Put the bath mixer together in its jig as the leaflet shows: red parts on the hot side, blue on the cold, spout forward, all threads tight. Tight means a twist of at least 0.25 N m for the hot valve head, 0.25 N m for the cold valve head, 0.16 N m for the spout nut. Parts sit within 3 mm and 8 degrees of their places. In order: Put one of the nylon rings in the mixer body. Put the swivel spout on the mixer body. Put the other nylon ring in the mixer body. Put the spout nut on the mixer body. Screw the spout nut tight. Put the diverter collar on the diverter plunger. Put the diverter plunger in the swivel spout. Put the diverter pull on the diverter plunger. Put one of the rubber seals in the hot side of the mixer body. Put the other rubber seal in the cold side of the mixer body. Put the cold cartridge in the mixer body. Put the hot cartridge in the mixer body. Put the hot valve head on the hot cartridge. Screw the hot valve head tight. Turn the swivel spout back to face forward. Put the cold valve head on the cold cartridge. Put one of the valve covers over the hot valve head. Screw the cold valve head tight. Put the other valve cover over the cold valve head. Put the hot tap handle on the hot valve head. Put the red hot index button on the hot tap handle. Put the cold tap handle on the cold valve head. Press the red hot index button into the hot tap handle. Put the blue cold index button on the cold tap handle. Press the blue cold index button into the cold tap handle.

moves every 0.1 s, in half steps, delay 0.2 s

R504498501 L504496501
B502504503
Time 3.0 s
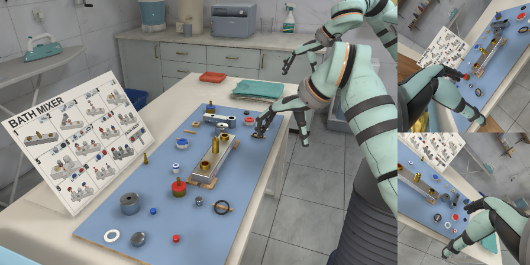C530 R577578473500600500418500558081t513490603i518589604m503589605e645533518 L545584390500600500582500443080t513510603i518411604m503410605e582585321

B508513510
B515526519
R490500493 B520537528
B524545534
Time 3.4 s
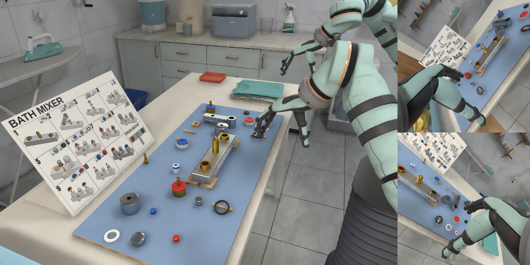C530 R573577470499600500417500556081t513490603i518589604m503589605e640533516 L543583386499600499583500444080t513510603i518411604m503410605e581584318

B526549537
B527550537
B525546535
B520538529
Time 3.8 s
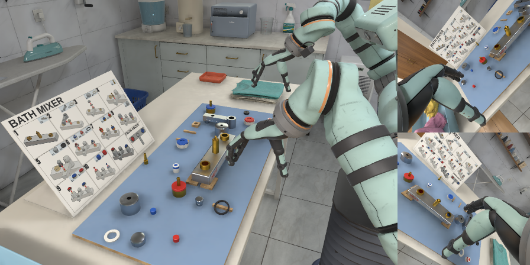C530 R546578447501600500412500547081t513490603i518589604m503589605e612533502 L525584361500600500589500453080t513510603i518411604m503410605e573585300

B515528521
B509515512
hold
hold
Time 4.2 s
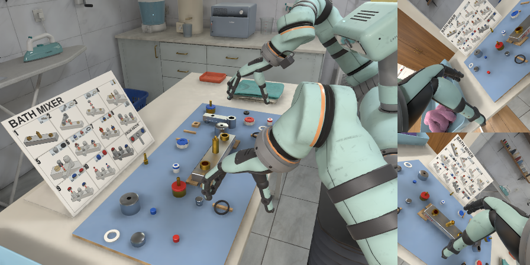C530 R529578429500600501408500540081t513490603i518589604m503589605e589532488 L515584341500600500592500461080t513510603i518411604m503410605e567584282

hold
hold
hold
hold
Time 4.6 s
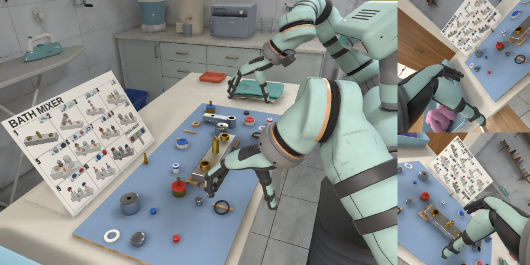C530 R530577430500600500408500539081t513490603i518589604m503589605e587532487 L516583342500600499592500461080t513510603i518411604m503410605e566584281

hold
hold
hold
hold
